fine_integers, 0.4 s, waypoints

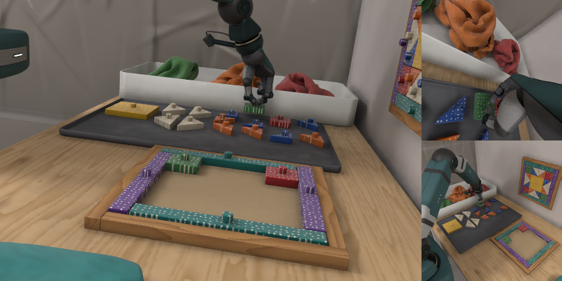R 614 352 835, 6 -22 -97, 65 75 -13, 1, tips 18 34 106, 19 57 109, 6 43 69. Base. Camera 586 -661 1033, -7 96 -28, 99 10 9
61378,35175,83491,10252,28146,-2838,139,1760,3380,10629,1894,5704,10852,600,4334,6868,0,0,0

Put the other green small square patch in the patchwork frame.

63537,29981,85867,12566,27704,-2591,42,1772,3531,10553,1885,5525,10709,593,4327,6939,-15,0,-3
